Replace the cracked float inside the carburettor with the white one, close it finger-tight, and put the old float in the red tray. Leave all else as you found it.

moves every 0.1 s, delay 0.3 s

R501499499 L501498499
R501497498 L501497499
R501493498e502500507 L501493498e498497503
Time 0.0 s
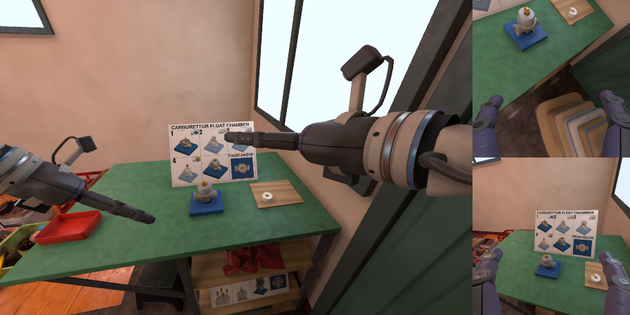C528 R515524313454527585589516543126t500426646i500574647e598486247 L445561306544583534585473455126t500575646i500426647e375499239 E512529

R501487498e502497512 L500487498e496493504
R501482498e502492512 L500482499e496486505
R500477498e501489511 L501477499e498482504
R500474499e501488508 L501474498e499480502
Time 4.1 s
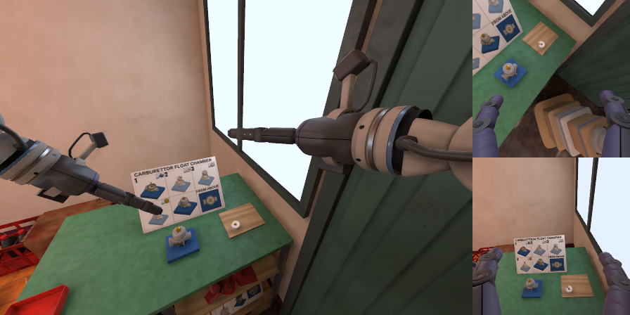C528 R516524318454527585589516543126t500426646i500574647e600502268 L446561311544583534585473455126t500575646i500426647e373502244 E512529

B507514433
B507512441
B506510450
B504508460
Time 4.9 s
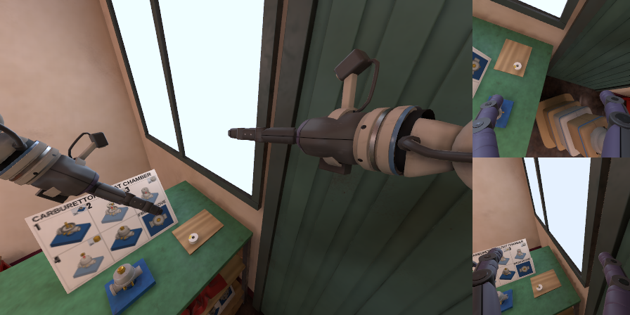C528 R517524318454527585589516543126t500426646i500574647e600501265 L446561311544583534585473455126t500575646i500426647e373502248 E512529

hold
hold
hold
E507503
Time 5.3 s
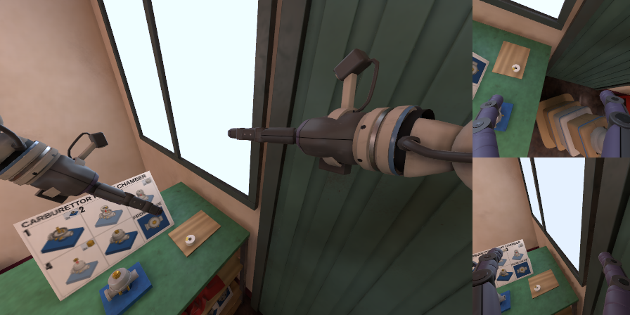C528 R516524318454527585589516543126t500426646i500574647e600501266 L446561311544583534585473455126t500575646i500426647e373503248 E512529

E530513
E562527
E593540
E611548
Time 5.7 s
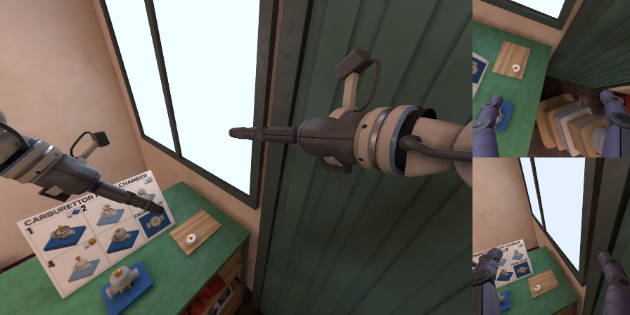C530 R522523317460527588592516537126t500426646i500574647e602501259 L452560315546583531582473450126t500575646i500426647e375502257 E515530

E608547
E588538
E554523
hold
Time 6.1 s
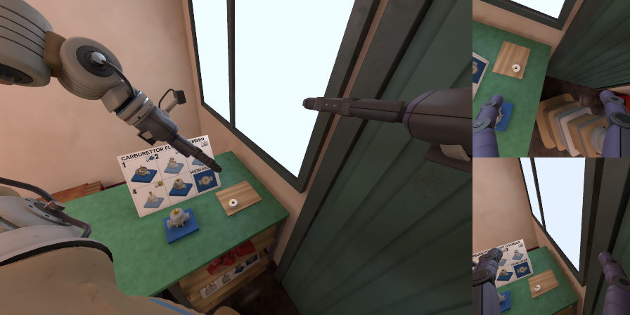C540 R555519303496527596599516499126t500426646i500574647e607497219 L489557328555583511557473422126t500575646i500426647e396498304 E538540

hold
hold
hold
hold
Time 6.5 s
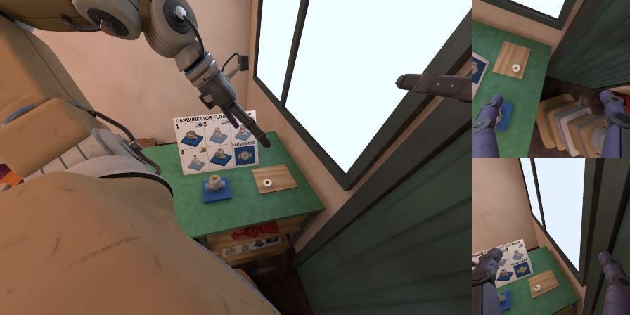C544 R568518293514527595597516481126t500426646i500574647e603495201 L507555330556583501541473413126t500575646i500426647e411497323 E549545

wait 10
L495503505496493499500t500493500i500507500
L490507512491484498500t500488500i500512500
L485513520484475496500t500488500i500512500
L482519525479469495500t500491500i500511500
L482529524474465496500t500493500i500511500e484543509
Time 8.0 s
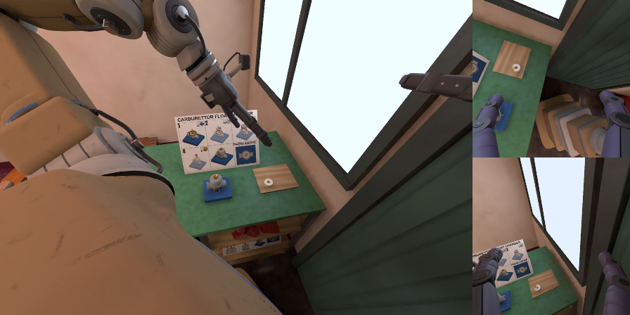C544 R568518293514527595597516481126t500426646i500574647e603495201 L506556332557582501547468418125t500571646i500430647e409501325 E549545

L485537520470463498500t500495500i500511500e488529502
L490545513468464501500t500495500i500511500
L495552507467465505500t500494500i500511500
L498555503469468510500t500493500i500511500
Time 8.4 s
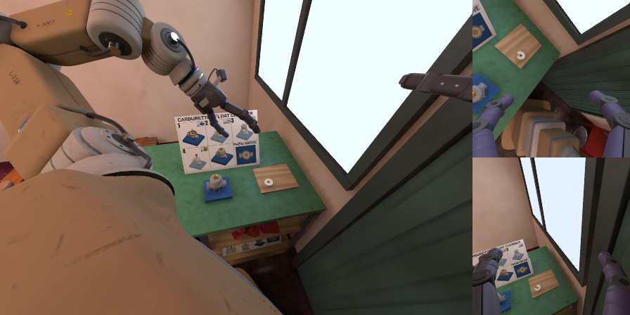C544 R568518293514527595597516481126t500426646i500574647e603496200 L500567342562579500573443463097t500558646i500444647e402518328 E549545

L498556500473471515500t500492500i500511500
L494551501479474519500t500492500i500512500
L490546503484476522500t500492500i500512500
L487533505492481520500t500492500i500511500e530546520
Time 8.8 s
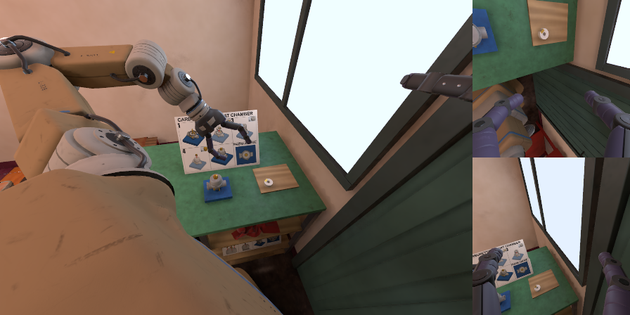C544 R568518293514527595597516481126t500426646i500574647e603496200 L498590346556582491580449531077t500551646i500457647e407528337 E549545

L485521507498487517500t500492500i500505500e522521512
L485515508500489515500t500489500i500504500e518505510
L485513510501489514500t500488500e516494510
Re501502501 L483509514502488514500t500492498i500515496e513485508
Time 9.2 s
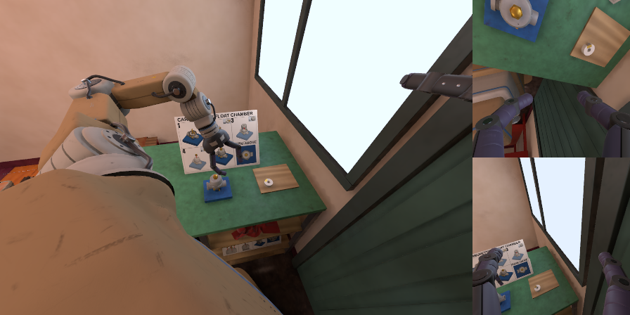C545 R568518293514527595597516481126t500426646i500574647e603495200 L492609348533594488574483566053t500540646i500470647e418545345 E549545

L480506517503488514500t500497500i500501500e511482507
Re501501501 L479507517504489513500t500498500i500499500e511484506
Re500502501 L479516515505490512500e511490505
L481524514505490511500e512497505
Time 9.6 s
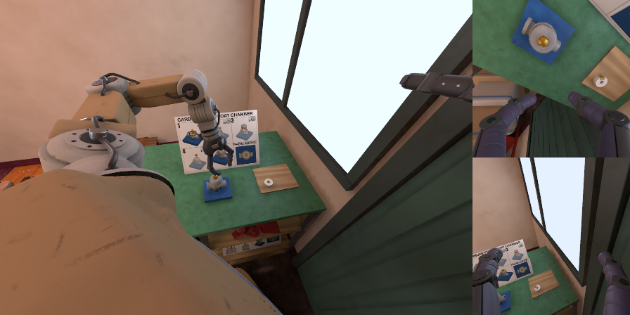C544 R568518293514527595597516481126t500426646i500574647e603495200 L485614354517598492564495576035t500529646i500477646e423540349 E549545

L488525509503494507500e511502505
L495522503502498503500
L499512499
L500503497
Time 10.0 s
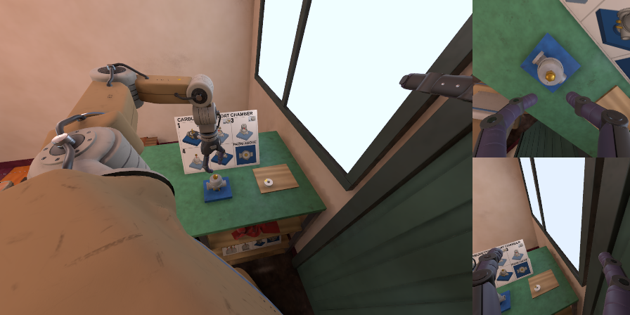C544 R568518293514527595597516481126t500426646i500574647e603495200 L476623361501600499553500585038t500528646i500473646e428538350 E549545

hold
hold
L500498499
hold
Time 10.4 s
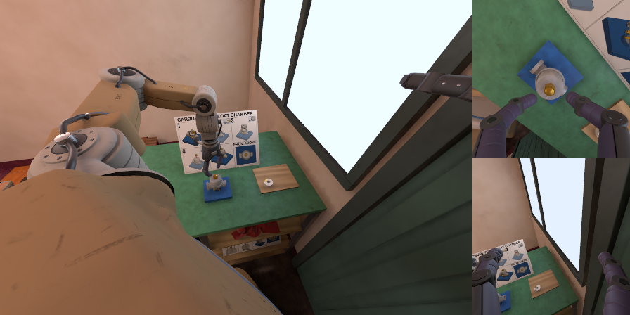C544 R568518293514527595597516481126t500426646i500574647e603495200 L476628361499600500552500585038t500528646i500473646e428539351 E549545

L500497498
L501496498
hold
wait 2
L499500498500511500500
